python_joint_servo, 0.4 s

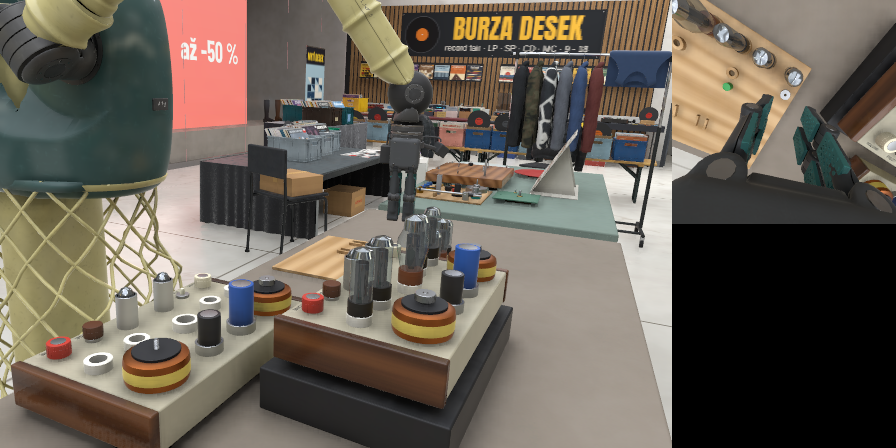R joints 129 -5 12 92 -10 -37 15, 798 -72 173, 0 0 -100, 8 -100 0, 39. Torso joints 722. Base. Camera 941 -1129 409, -25 94 -25, 96 27 4
arm.servo_j([2.247, -0.081, 0.207, 1.610, -0.183, -0.650, 0.261])
arm.gripper.move(0.039)
torso.move(0.722)
base.move(0.000, 0.000, 0.000)

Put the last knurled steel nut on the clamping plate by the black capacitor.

arm.servo_j([2.128, -0.094, 0.187, 1.584, -0.203, -0.550, 0.275])
